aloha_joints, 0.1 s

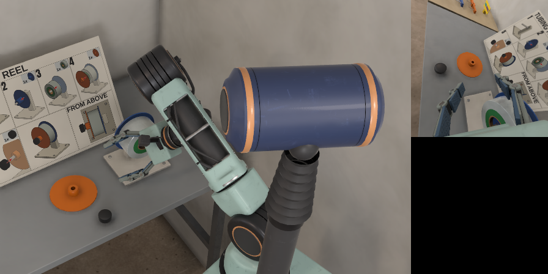R joints -2 53 -37 121 115 67 -30, 552 -97 868, 65 37 -67, 75 -16 64, 85. Torso joints 381. Base. Camera -378 738 2218, 43 -56 -71, -75 -66 7
[-0.035, 0.934, -0.650, 2.115, 2.004, 1.177, -0.518, 0.62, 0.381, 0.000, 0.000, 0.000]

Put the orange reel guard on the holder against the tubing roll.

[-0.035, 0.927, -0.604, 2.108, 2.026, 1.139, -0.365, 0.62, 0.381, 0.000, 0.000, 0.000]
